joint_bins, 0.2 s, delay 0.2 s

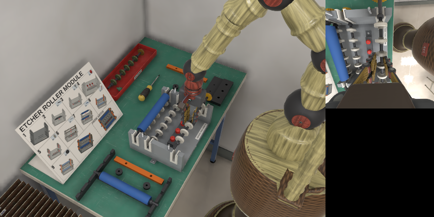R joints 0 -1 44 114 0 23 91, 411 4 141, 0 0 -100, -100 1 0, 21. Torso joints 361. Base. Camera 95 818 1232, 31 -57 -76, -88 -48 0

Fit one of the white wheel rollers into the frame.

128 128 128 128 128 128 128 21 128 128 128 128
